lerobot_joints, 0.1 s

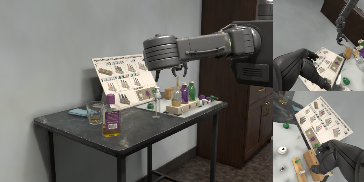R joints 105 56 -116 98 86 -38 17, 580 -234 154, 2 1 -100, 88 48 2, 36, tips 12 15 105, 20 63 105, 5 64 106, -8 34 55, -18 33 50. L joints 78 76 -92 134 8 -17 74, 476 135 220, 47 -43 -77, -57 51 -64, 80, tips 13 7 104, 18 -86 105, 3 -85 106, -11 -86 103, -24 -86 87. Torso joints 652. Base. Camera -310 1153 397, 65 -73 -20, -75 -66 -1
{"right_j1.pos": 104.9, "right_j2.pos": 56.4, "right_j3.pos": -115.8, "right_j4.pos": 98.4, "right_j5.pos": 85.6, "right_j6.pos": -38.3, "right_j7.pos": 16.8, "right_grip.pos": 45, "right_thumb_x.pos": 12.0, "right_thumb_y.pos": 15.1, "right_thumb_z.pos": 104.7, "right_index_x.pos": 20.4, "right_index_y.pos": 63.4, "right_index_z.pos": 105.3, "right_middle_x.pos": 5.0, "right_middle_y.pos": 64.0, "right_middle_z.pos": 105.5, "right_ring_x.pos": -8.2, "right_ring_y.pos": 33.7, "right_ring_z.pos": 55.2, "right_little_x.pos": -18.0, "right_little_y.pos": 32.5, "right_little_z.pos": 49.9, "left_j1.pos": 78.1, "left_j2.pos": 76.2, "left_j3.pos": -92.0, "left_j4.pos": 134.2, "left_j5.pos": 7.8, "left_j6.pos": -17.5, "left_j7.pos": 73.8, "left_grip.pos": 99, "left_thumb_x.pos": 12.7, "left_thumb_y.pos": 6.9, "left_thumb_z.pos": 104.4, "left_index_x.pos": 18.2, "left_index_y.pos": -86.0, "left_index_z.pos": 105.3, "left_middle_x.pos": 3.5, "left_middle_y.pos": -85.3, "left_middle_z.pos": 105.7, "left_ring_x.pos": -10.9, "left_ring_y.pos": -85.5, "left_ring_z.pos": 102.5, "left_little_x.pos": -23.5, "left_little_y.pos": -85.6, "left_little_z.pos": 87.0, "t1.pos": 651.6, "forward.pos": 0.0, "left.pos": 0.0, "turn_left.pos": 0.0}

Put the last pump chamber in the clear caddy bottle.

{"right_j1.pos": 101.5, "right_j2.pos": 54.1, "right_j3.pos": -114.2, "right_j4.pos": 84.7, "right_j5.pos": 92.2, "right_j6.pos": -39.0, "right_j7.pos": 9.2, "right_grip.pos": 45, "right_thumb_x.pos": 12.1, "right_thumb_y.pos": 15.0, "right_thumb_z.pos": 104.7, "right_index_x.pos": 20.3, "right_index_y.pos": 63.5, "right_index_z.pos": 105.2, "right_middle_x.pos": 5.0, "right_middle_y.pos": 64.0, "right_middle_z.pos": 105.5, "right_ring_x.pos": -8.3, "right_ring_y.pos": 33.9, "right_ring_z.pos": 55.2, "right_little_x.pos": -17.5, "right_little_y.pos": 32.5, "right_little_z.pos": 49.2, "left_j1.pos": 77.9, "left_j2.pos": 76.2, "left_j3.pos": -91.8, "left_j4.pos": 134.1, "left_j5.pos": 7.5, "left_j6.pos": -17.4, "left_j7.pos": 74.1, "left_grip.pos": 99, "left_thumb_x.pos": 13.3, "left_thumb_y.pos": 7.2, "left_thumb_z.pos": 104.6, "left_index_x.pos": 18.1, "left_index_y.pos": -86.0, "left_index_z.pos": 105.4, "left_middle_x.pos": 3.5, "left_middle_y.pos": -85.5, "left_middle_z.pos": 105.7, "left_ring_x.pos": -10.9, "left_ring_y.pos": -85.7, "left_ring_z.pos": 102.5, "left_little_x.pos": -23.4, "left_little_y.pos": -85.7, "left_little_z.pos": 87.4, "t1.pos": 651.6, "forward.pos": -0.1, "left.pos": -0.2, "turn_left.pos": 0.0}
